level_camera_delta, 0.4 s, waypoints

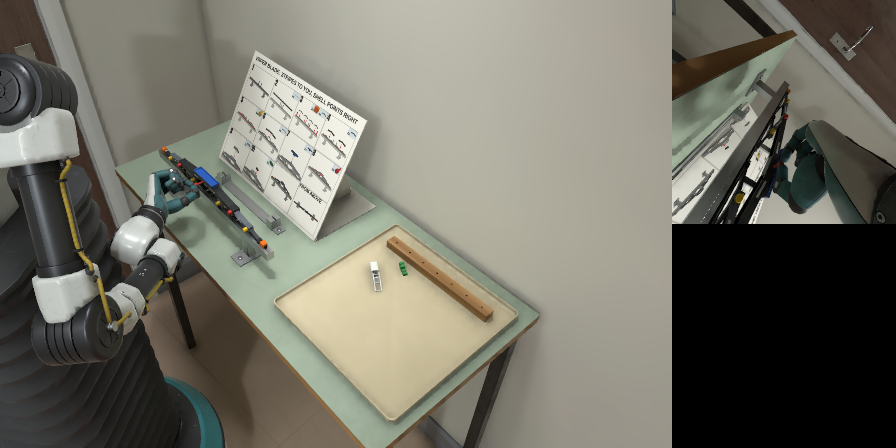R -315 789 984, 77 -2 64, -64 0 77, 0, tips 18 35 107, 19 53 108, 6 44 65, -10 40 59, -20 38 54. Base. Camera 916, 0 68 73, 100 0 0

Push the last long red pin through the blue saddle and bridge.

R502499503499501500500t501506497i501494496m500500501r500500499l501500500 B500500500
